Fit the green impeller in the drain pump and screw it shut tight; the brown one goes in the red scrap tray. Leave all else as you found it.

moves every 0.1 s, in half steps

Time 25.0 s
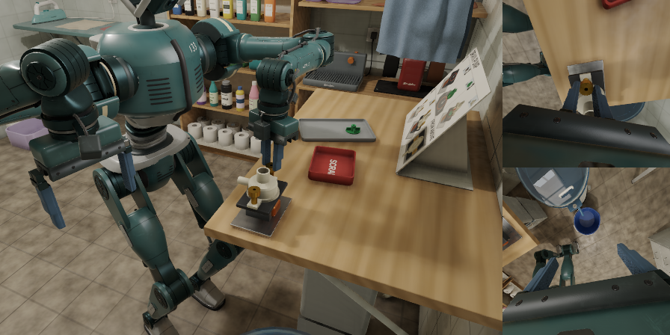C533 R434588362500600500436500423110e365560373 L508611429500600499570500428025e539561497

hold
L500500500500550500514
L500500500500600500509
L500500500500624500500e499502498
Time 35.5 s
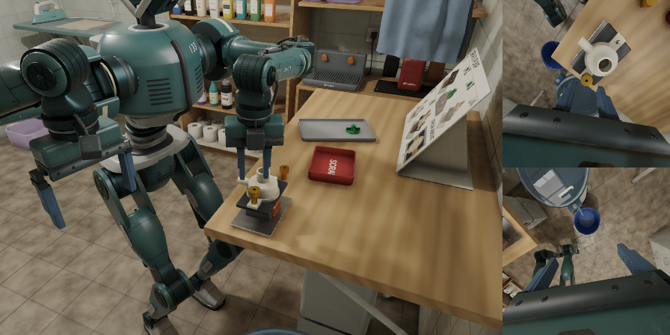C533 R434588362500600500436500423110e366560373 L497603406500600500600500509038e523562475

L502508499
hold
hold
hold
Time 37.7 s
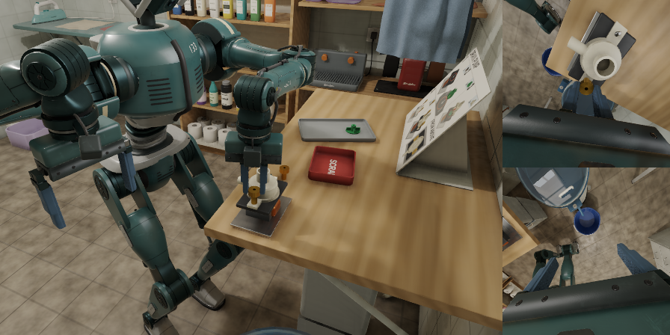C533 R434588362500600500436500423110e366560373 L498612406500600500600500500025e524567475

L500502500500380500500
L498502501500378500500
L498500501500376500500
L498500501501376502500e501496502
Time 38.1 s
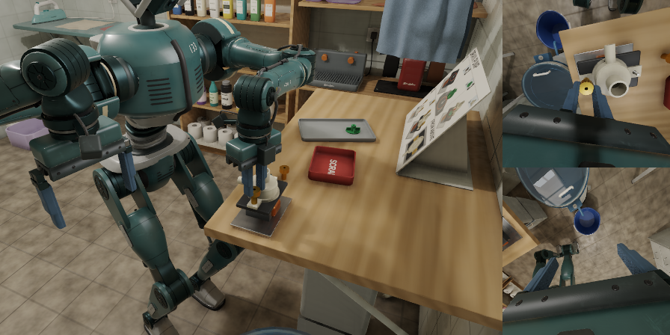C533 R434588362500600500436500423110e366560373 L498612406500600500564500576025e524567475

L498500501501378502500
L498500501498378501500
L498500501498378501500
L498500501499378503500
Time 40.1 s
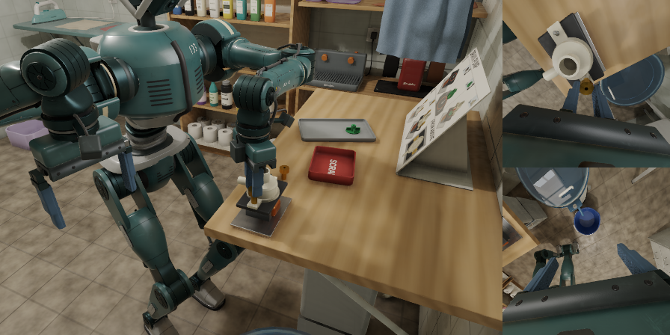C533 R434588362500600500436500423110e366560373 L497612406500600501551500414025e524566475

L500500500498426501500
L500500500498470501500
L500500500500494500500
hold
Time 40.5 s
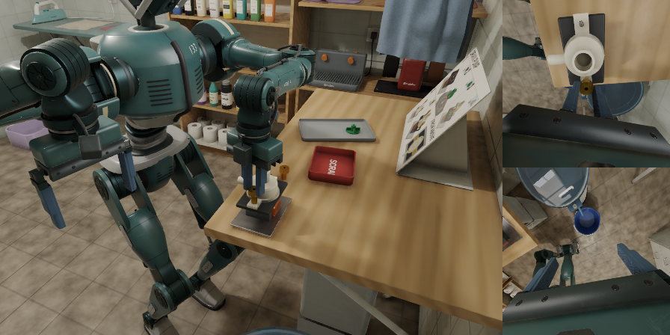C533 R434588362500600500436500423110e366560373 L497612406500600500576500435025e524567475

hold
L500500500500550500514e500492500
L501500502500600500509
L501498502499624498500
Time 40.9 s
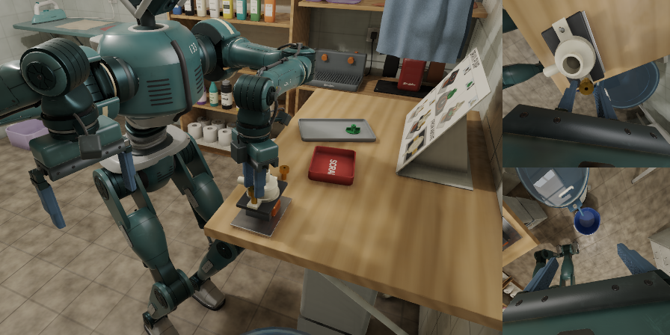C533 R434588362500600500436500423110e366560373 L497612406500600500541500409034e524566475

L500500500500626500500
L500500500500626500500e498498496
L500500500500624500500
L500500500499626498500
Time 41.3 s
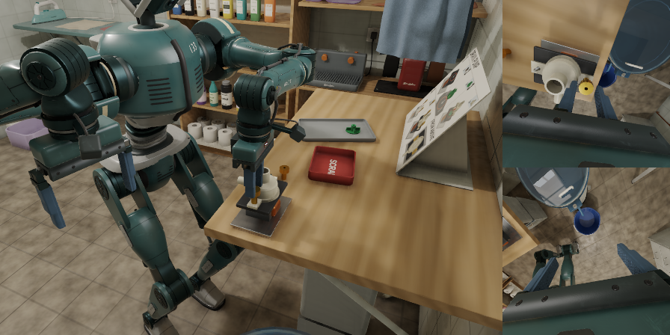C533 R434588362500600500436500423110e366560373 L497612406500600500454500411034e524566475

L500502500500626500500
L500500500502626499500e497496497
L500500500499626498500
L500498500499626498500
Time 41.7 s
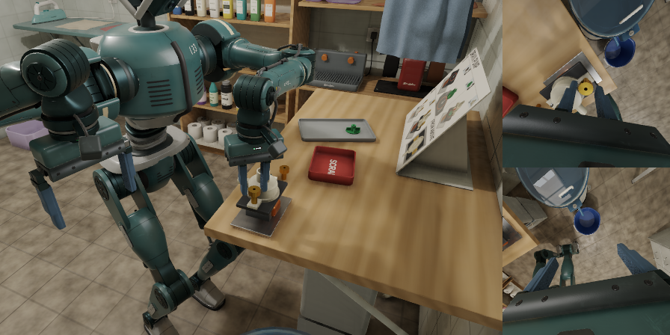C533 R434588362500600500436500423110e366560373 L497612406500600500402500481034e524566475

L500498500500626500500e500498500
L500500500502624499500
L500502500500624500500
L500502500500626500500
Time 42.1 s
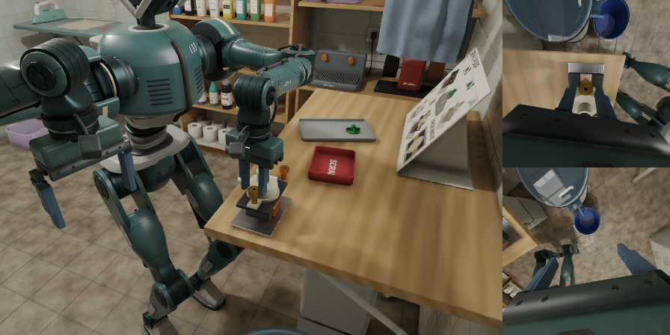C533 R434588362500600500436500423110e366560373 L497612406499600500424500564034e524567475

L500500500500626500500e500494500
L500500500499626498500
L500500500499626498500
L500500500500626500500
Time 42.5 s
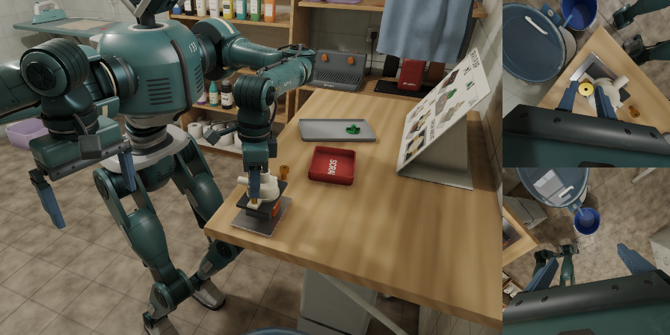C533 R434588362500600500436500423110e365560373 L497612406500600500503500600034e524566475

L500500500500626500500
L500500500500626500500e501494502
L500500500499626498495
L502498499499626498500
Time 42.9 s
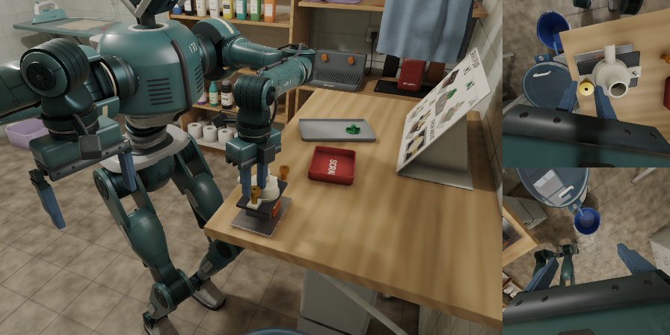C533 R434588362500600500436500423110e366560373 L497612406500600500580500560029e524566475

L500500500500610500485
L500500500500526500500
L500500500500434500500e501494502
L500500500500384500500
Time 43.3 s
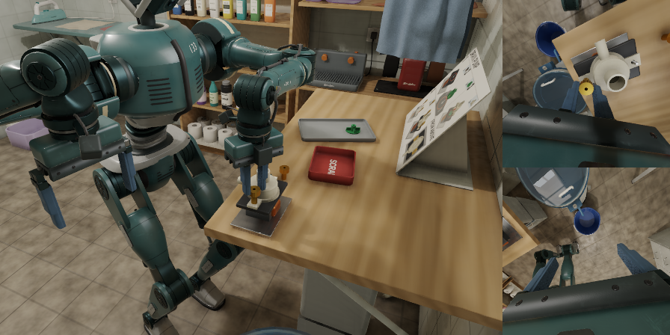C533 R434588362500600500436500423110e366560373 L497612406500600500580500560026e524566475

L500500500500374500500
L500500500500374500500
L500500500498374501500e499496498
L500500500498374501500
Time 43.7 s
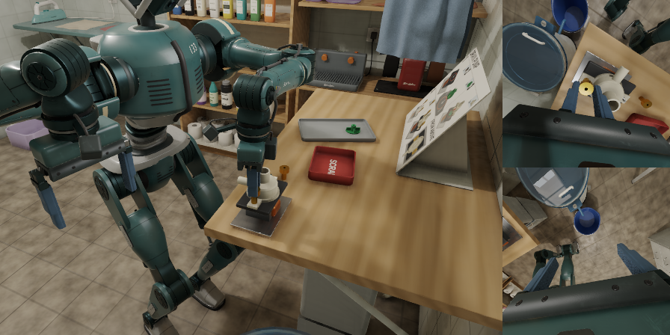C533 R434588362500600500436500423110e366560373 L497612406500600500503500600026e524566475

L500500500498374501500
L500500500499374503500
L500500500498376501500
L500500500500376500500e499496498
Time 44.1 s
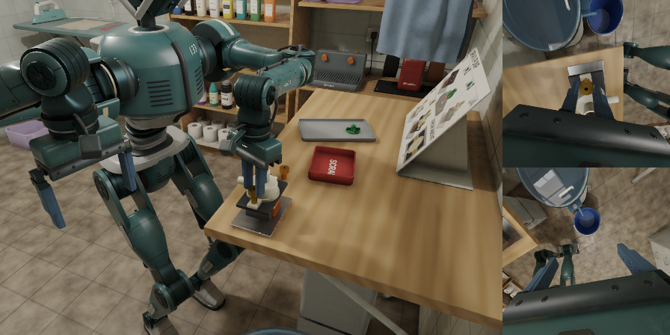C533 R434588362500600500436500423110e366560373 L497612406500600500424500565026e524567475

L500500500500374500500
L500500500500374500500
L500500500500374500500e501498502
L500500500500374500500
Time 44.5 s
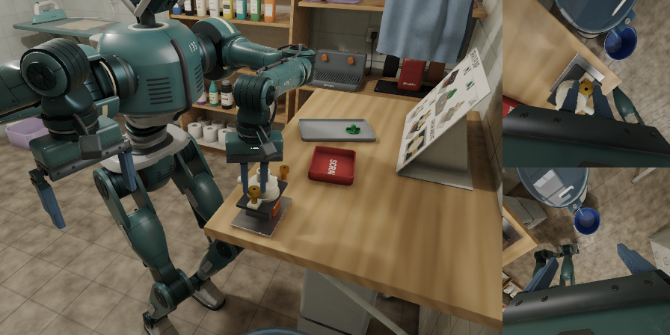C533 R434588362500600500436500423110e365559373 L498612406500600500402500481026e524566475

L498500501498374501500
L498500501498374501500e500498500
L498500501499374503500
L498500501499374503500
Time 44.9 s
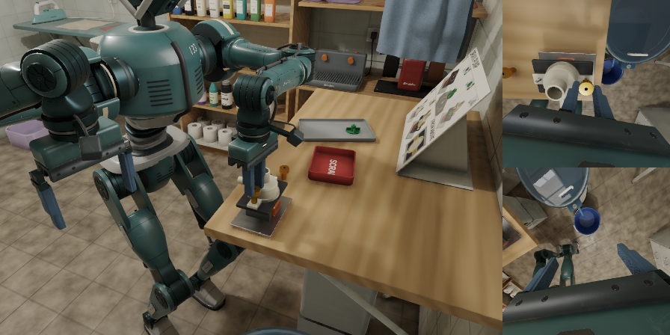C533 R434588362500600500436500423110e366560373 L498612406500600500454500411026e524566475

L498500501499374503500
L498500501499374503500e503498503
L498500501498374501500
L498500501498374501500
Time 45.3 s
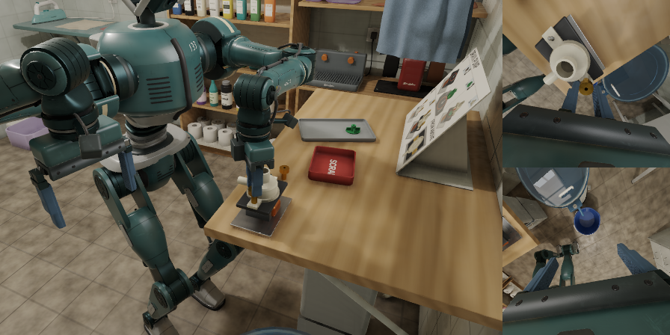C533 R434588362500600500436500423110e365559373 L498612406500600500541500409026e524566475

L498500501500384500500e501500502
L498500501500426500500
L500500500500470500500
hold
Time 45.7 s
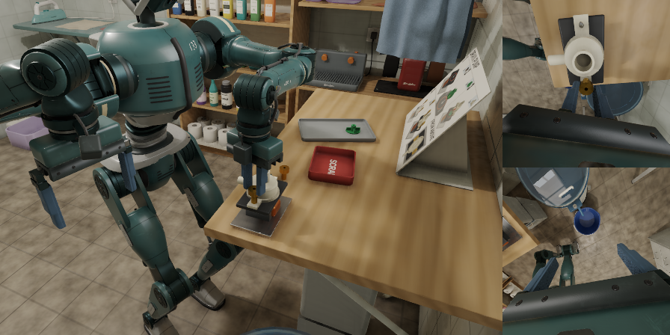C533 R434588362500600500436500423110e365559373 L498611406500600500576500435026e524566475

hold
L498500501500550500514
L498500501500600500507
L500500500500624500500
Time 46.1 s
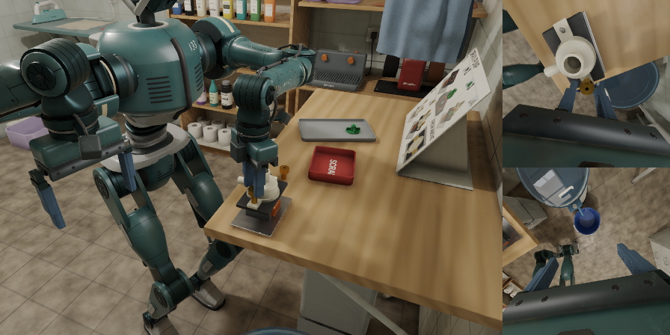C533 R434588362500600500436500423110e365559373 L497612406500600500541500409033e524566475

L502500499500626500500e499496498
L502500499500626500500
L500500500500626500500
L500500500500626500500
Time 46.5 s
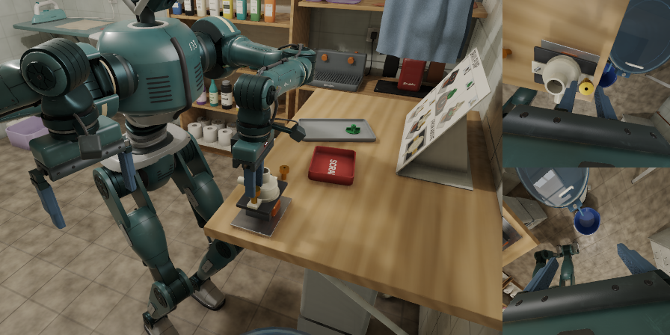C533 R434588362500600500436500423110e365559373 L497612406500600500454500411033e524566475

L500500500500626500500e501496502
L500500500499624498500
L500500500499626498500
L500500500500626500500
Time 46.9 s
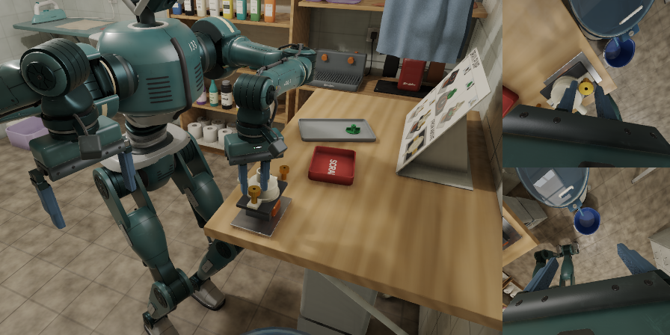C533 R434588362500600500436500423110e365559373 L497612406500600500402500481033e524566475

L500500500502626499500e497496497
Re500500500 L500500500502626499500
L499500498500626500500
L500500500500624500500
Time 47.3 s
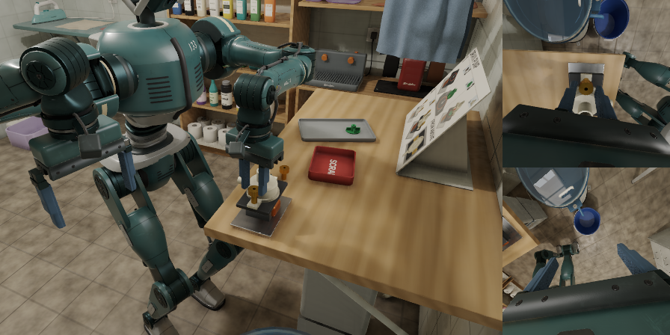C533 R434588362500600500436500423110e365559373 L497612406500600500424500565033e524565475

L500502500499626498500
L500500500499626498500
L500500500500626500500e500494500
L500500500500626500500
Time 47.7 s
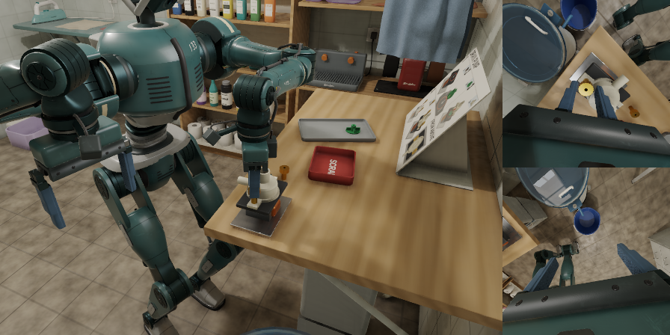C533 R434588362500600500436500423110e365559373 L497612406500600500503500600033e524566475

L500498500500626500500
L500500500500626500500
L500500500500624500495
L500500500499626498500e499494498
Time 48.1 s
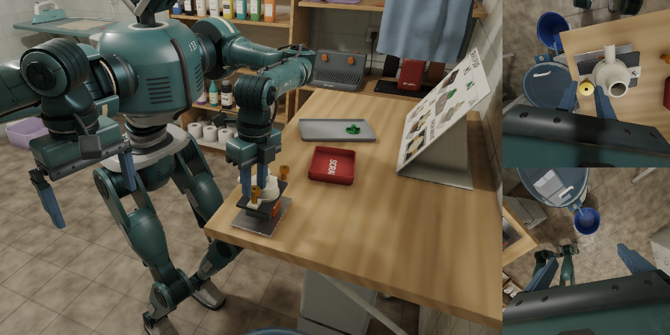C533 R434588362500600500436500423110e365559373 L497612406499600500580500560029e524567475

L500500500499610498485
L500500500500526500500
L500500500501434502500
L500500500500384500500
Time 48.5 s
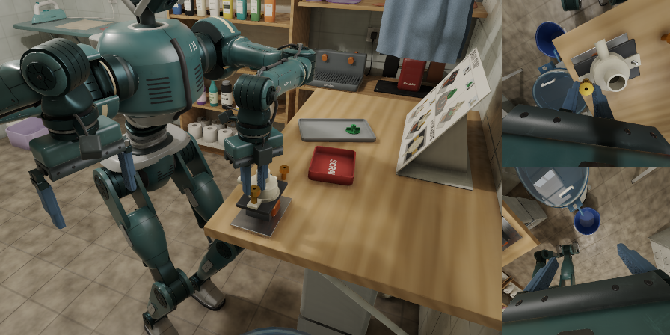C533 R434588362500600500436500423110e365559373 L497612406500600500580500560026e524566475

L500500500500376500500e500498500
L500500500498374501500
L500500500498374501500
L500500500500374500500e501498502
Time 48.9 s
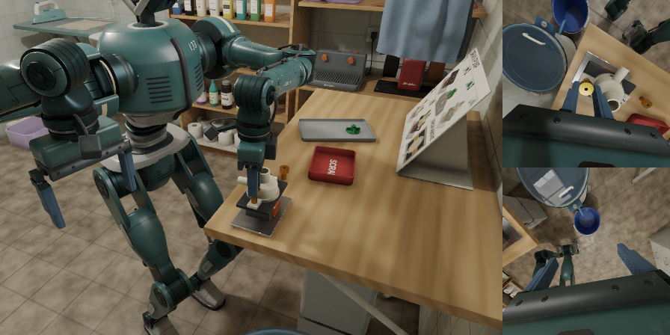C533 R434588362500600500436500423110e365559373 L497612406500600500503500600026e524566475

L500500500500374500500
L500500500500374500500
L500500500500374500500e501498502
Re502504499 L500500500498374501500
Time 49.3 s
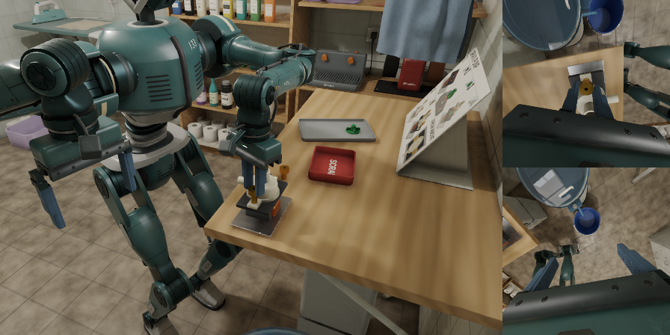C533 R434588362500600500436500423110e365558374 L498612406500600500424500565026e524566475

L500500500498374501500e500496500
L500500500501374502500
L500500500501374502500
L500500500500374500490
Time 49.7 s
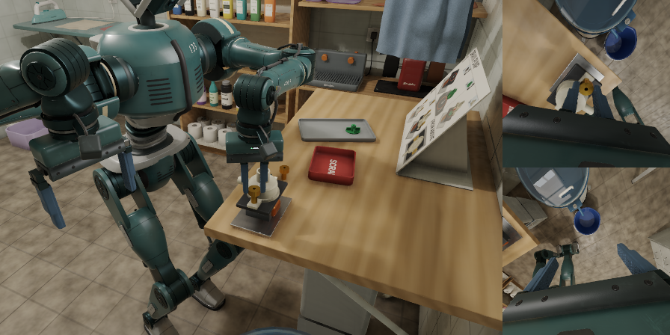C533 R434588362500600500436500423110e366560373 L498612406500600500402500481026e524566475

L500500500498374501500e503498503
L498500501498374501500
L498500501500376500500
L498500501501374502500e501500502
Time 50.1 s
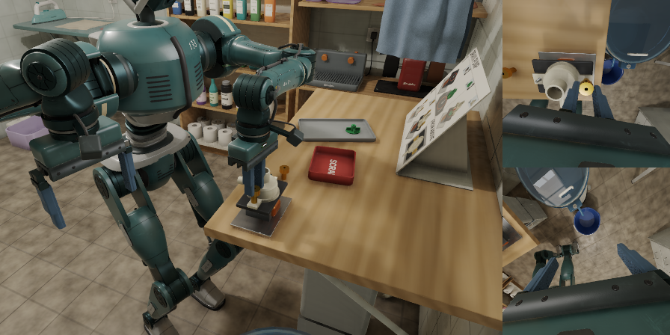C533 R434588362500600500436500423110e365559373 L498612406501600500453500412025e524566475

L498500501499374503500
L500500500498374501500
L500500500500374500500e498500501
L500500500500374500500
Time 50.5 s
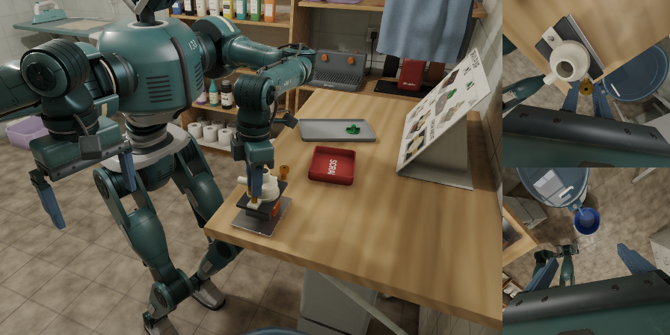C533 R434588362500600500436500423110e365559373 L498611406500600500540500408025e524566475

L500500500500382500500
L500500500498424501500
L500500500498470501500
hold
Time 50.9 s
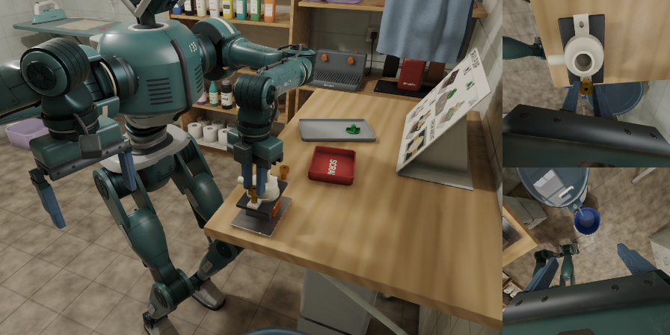C533 R434588362500600500436500423110e366560373 L498611406500600500576500435025e524566475

hold
L500500500500550500514
L500500500500600500508e498494496
L500500500502624499500
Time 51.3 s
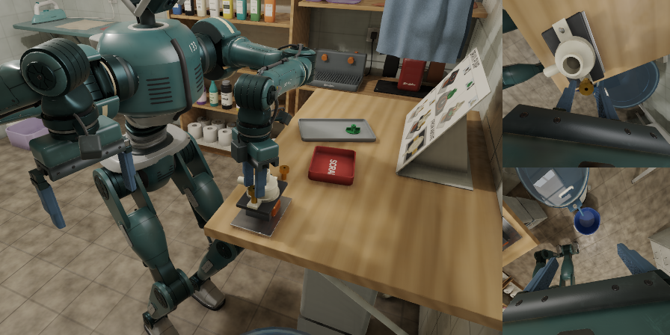C533 R434588362500600500436500423110e365559373 L498611406500600500540500409034e524566475

L500498500499624498500
L498500501500626500500
L500500500500626500500e499496498
L500500500500626500500
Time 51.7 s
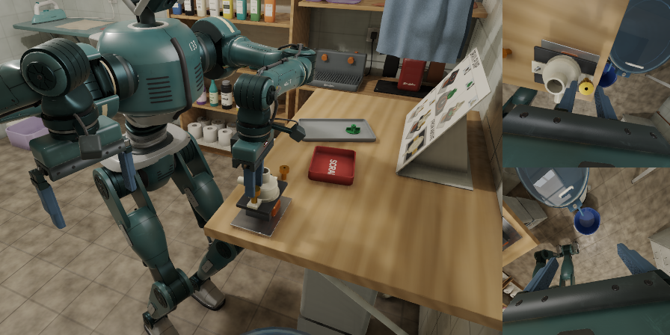C533 R434588362500600500436500423110e365559373 L497611406500600500454500411033e524566475

L500500500499626498500
L500500500500626500500
L500500500500624500500e500496500
L500500500500624500500
